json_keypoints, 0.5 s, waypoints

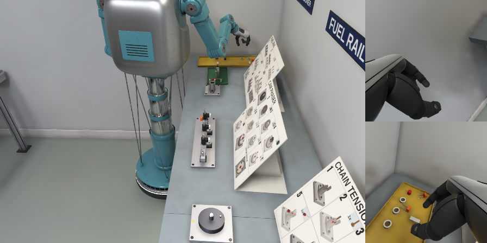R 506 -424 1005, 34 4 -94, 14 -99 1, 24, tips 15 20 125, 15 74 126, 7 44 74. L 397 167 1024, 1 0 -100, -100 0 -1, 21, tips 15 -22 124, 15 -72 125, 6 -43 74. Base. Camera -1340 -668 1704, 76 29 -58, 32 -95 -6
{"right": {"points": [464.6, -429.2, 1117.5, 502.7, -402.7, 1004.7, 509.0, -446.2, 1005.2], "thumb": [14.9, 20.0, 124.7], "index": [15.2, 74.1, 125.6], "middle": [6.6, 43.8, 73.9]}, "left": {"points": [395.8, 167.2, 1143.8, 376.0, 167.4, 1023.6, 417.1, 167.4, 1023.9], "thumb": [15.3, -21.7, 124.1], "index": [15.3, -72.2, 125.0], "middle": [6.3, -43.4, 74.1]}, "base": [0.0, 0.0, 0.000]}

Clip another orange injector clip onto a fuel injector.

{"right": {"points": [514.6, -495.7, 1070.7, 554.1, -468.4, 957.9, 556.9, -518.2, 957.9], "thumb": [15.0, 15.9, 124.6], "index": [15.2, 78.3, 125.5], "middle": [6.6, 43.8, 74.0]}, "left": {"points": [395.4, 167.8, 1143.6, 375.6, 168.0, 1023.5, 416.6, 168.0, 1023.8], "thumb": [15.4, -21.6, 124.1], "index": [15.3, -72.3, 125.0], "middle": [6.2, -43.2, 74.2]}, "base": [0.1, 0.0, 0.000]}
